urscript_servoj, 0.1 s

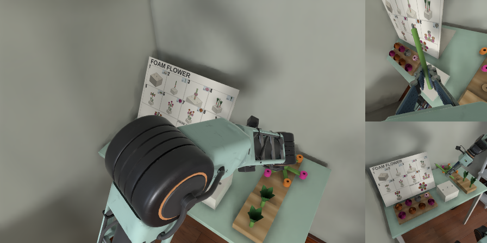R joints 14 20 -1 112 50 56 88, 513 50 180, 22 59 -78, 73 -63 -28, 12. Torso joints 229. Base. Camera 84 -157 842, 53 43 -73, 58 -81 -6
servoj([0.2468, 0.3553, -0.0246, 1.9612, 0.8727, 0.9743, 1.5427])
rq_move(234)
set_torso([0.229])
set_base([0.000, 0.000, 0.0000])

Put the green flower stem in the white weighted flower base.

servoj([0.3631, 0.3652, 0.0270, 2.0488, 1.0576, 1.0183, 1.1941])
rq_move(255)
